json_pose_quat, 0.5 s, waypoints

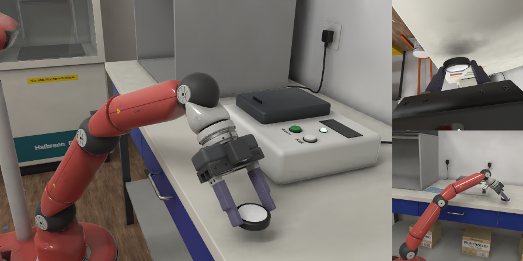R 395 -582 948, 17 -69 -71, 97 25 -1, 61. Camera 134 -1031 1315, 31 86 -40, 94 -34 0
{"arm": {"position": [0.395, -0.582, 0.948], "rotation": [0.300, 0.567, 0.730, -0.237], "gripper": 0.061}}

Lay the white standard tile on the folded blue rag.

{"arm": {"position": [0.426, -0.387, 0.967], "rotation": [0.327, 0.473, 0.795, -0.194], "gripper": 0.051}}
